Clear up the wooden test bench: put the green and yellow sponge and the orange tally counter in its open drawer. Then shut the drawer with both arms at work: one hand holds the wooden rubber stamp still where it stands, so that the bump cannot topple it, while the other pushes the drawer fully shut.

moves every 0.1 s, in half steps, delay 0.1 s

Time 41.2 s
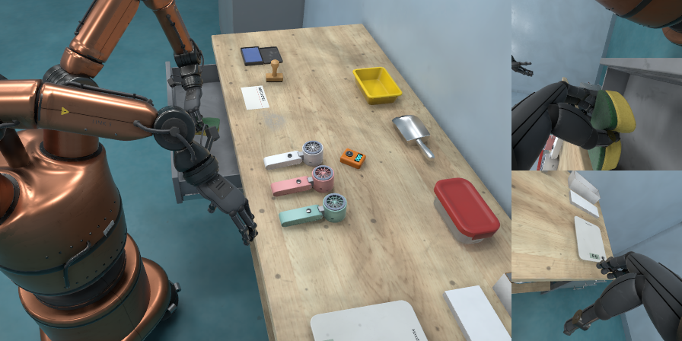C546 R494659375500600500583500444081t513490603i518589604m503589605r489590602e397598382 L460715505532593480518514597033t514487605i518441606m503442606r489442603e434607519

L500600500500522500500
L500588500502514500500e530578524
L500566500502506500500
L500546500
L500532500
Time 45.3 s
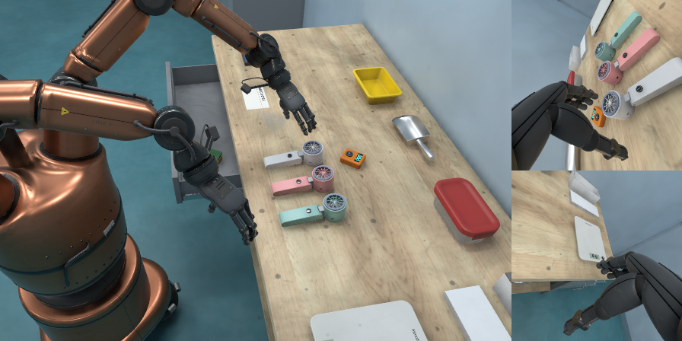C546 R494659375500600500583500444081t513490603i518589604m503589605r489590602e397598382 L538683476528596507441511580079t512506604i518415605m503414605r490414602e449604490

L604512463500464502500
L602510465502464502500
L598508468504466501500
L581506472502472500500
L557506476502482500500
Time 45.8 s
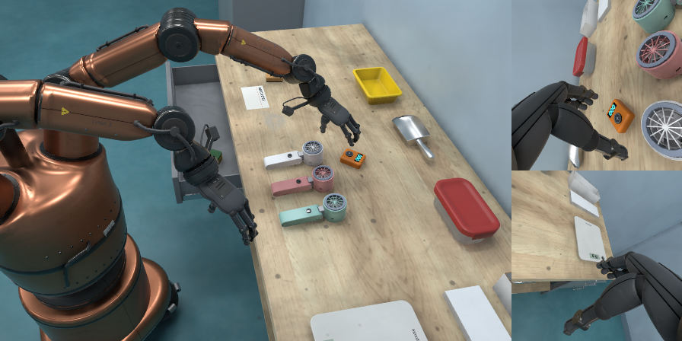C546 R494659375500600500583500444081t513490603i518589604m503589605r489590602e397598382 L565686467521596516418509557079t512506604i518415605m503414605r490414602e464624469

L529504488502490500500
L509502495
hold
hold
hold
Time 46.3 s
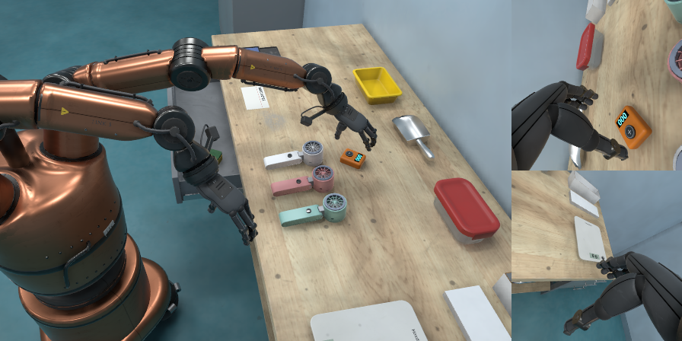C546 R494659375500600500583500444081t513490603i518589604m503589605r489590602e396598382 L570687464520596518415508551079t512506604i518415605m503414605r490414602e466631467

hold
hold
L498498502
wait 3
L505526507
L512552512500498498500
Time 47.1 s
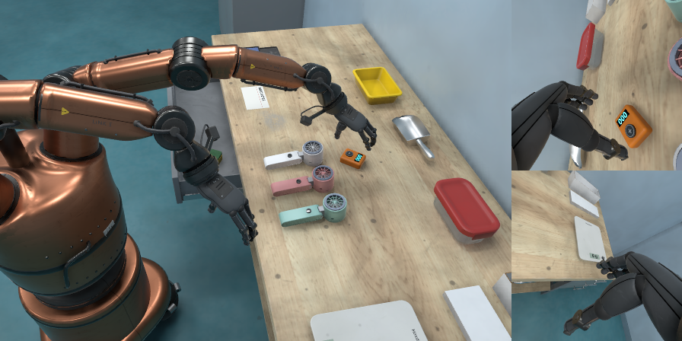C546 R494659375500600500583500444081t513490603i518589604m503589605r489590602e397598382 L570687465520596518415509551079t512506604i518415605m503414605r490414602e466632467

L514566514
L510564513500498500500
L505550509
L503532506
L501516504
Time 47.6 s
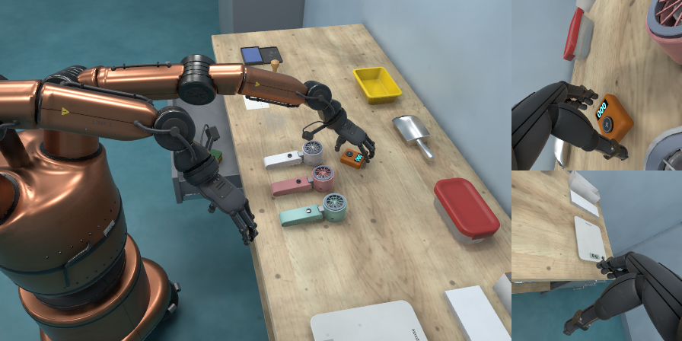C546 R494659375500600500583500444081t513490603i518589604m503589605r489590602e397598382 L573702468520596518414509550079t512506604i518415605m503414605r490414602e469645470

hold
hold
L500498500
hold
Lt500487500i500513500m500513500r500512500
hold
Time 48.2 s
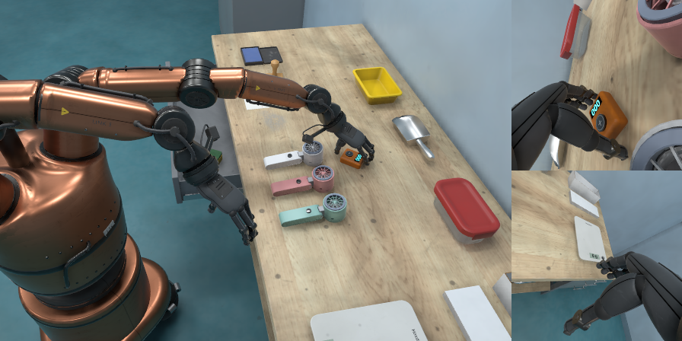C546 R494659375500600500583500444081t513490603i518589604m503589605r489590602e397598382 L573704468520596518414509550079t512506604i518415605m503414605r490414602e469646470

Lt500489500i500512500m500512500r500511500
Lt500498500i499500500m500501500r500505500
Lt501481500i499508501m500503500r500502500
Lt502464495i499517499m500508499r500503500
Lt503456490i500523498m500512499r500505500
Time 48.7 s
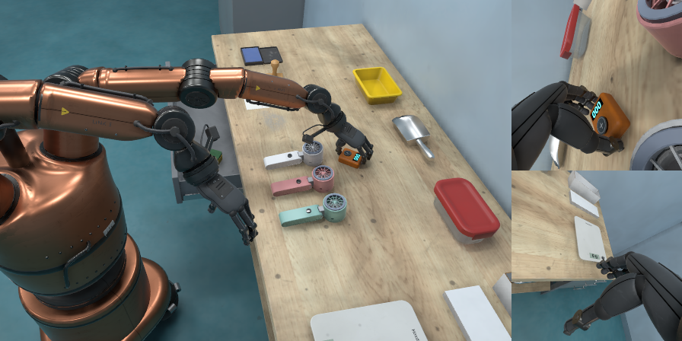C546 R494659375500600500583500444081t513490603i518589604m503589605r489590602e397598382 L573704468520596518414509550058t513496605i517426606m503425605r489425602e469646470

Lt502459490i500524497m500512498
L498492500t502458488i500526496m501514498r501506500
L492476499e496462501
L488460500e492444501
L484452500
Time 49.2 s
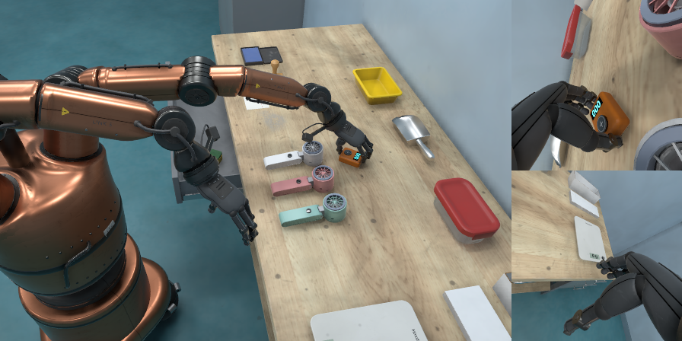C546 R494659375500600500583500444081t513490603i518589604m503589605r489590602e397599382 L573702468520596518414509550056t513494605i518426606m504425605r490425602e468643470

L486454500
L488462498t501461490i499523497m500513498
L492476497t501464492i499522497m500512498
Lt500467494i499519498m500511499r500505500
L498498500t500470495i500518499m500510499r500504500
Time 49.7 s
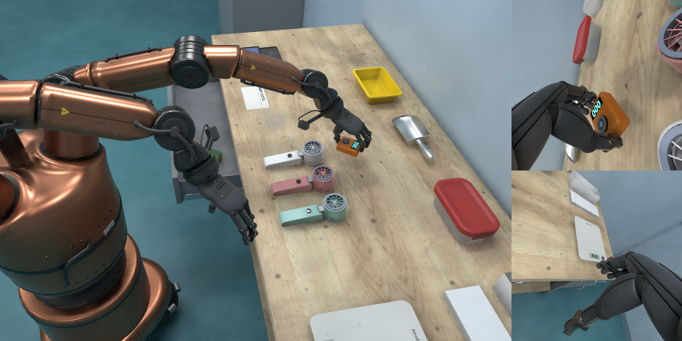C546 R494659375500600500583500444081t513490603i518589604m503589605r489590602e397598382 L569692468521596518414509550056t513494605i518426606m504425605r490425602e466630469

hold
Lt500469494i500518498
Lt501462491i499522497m500512498r500505500
Lt502458489i499524496m500514498r500506500
L500498498
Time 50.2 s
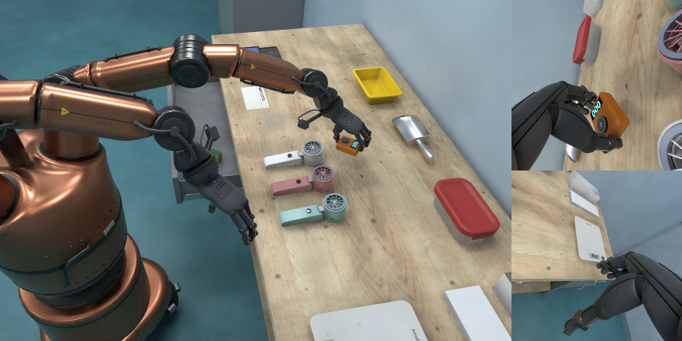C546 R494659375500600500583500444081t513490603i518589604m503589605r489590602e397598382 L569692468520596518414509550056t513495605i518426606m503426605r489426602e466630469

Li500525497
hold
Li499523497m500513498
Lt501459490i499523497
L496496503t501462491i499521497m500512498
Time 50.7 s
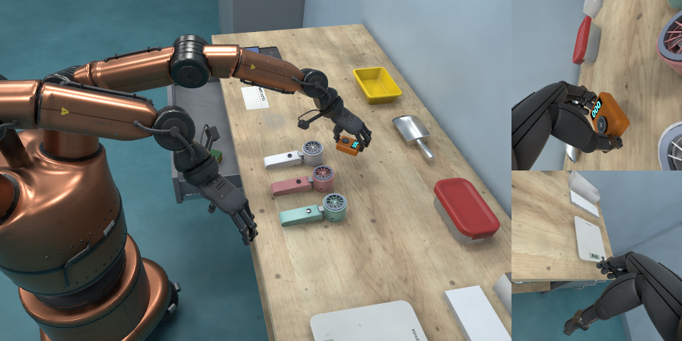C546 R494659375500600500583500444081t513490603i518589604m503589605r489590602e397598382 L569692468520596518414509550056t513495605i518427606m503426605r489426602e466630469

L483482519500504500500t501464492i500520498m500511498r501505500
L467466535500512500500t501465493
L447458552500518500500t501466493i500519498
L434458560500520500500
L422470562500522500500t501463492i499520498e450428574
